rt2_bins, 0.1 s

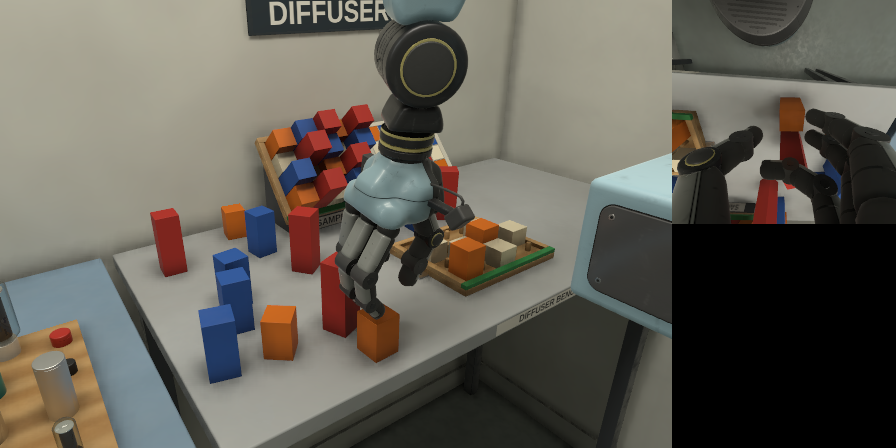R 454 157 963, 14 2 -99, -2 100 2, 56, tips 0 -41 176, 30 37 178, 0 39 178, -30 -17 149. Base. Camera 22 512 1286, 77 -50 -40, -55 -83 -2

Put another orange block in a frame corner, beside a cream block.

0 128 129 121 127 128 129 161 128 128 128 128 128 128 128 128 128 128 128 128 128 128 128
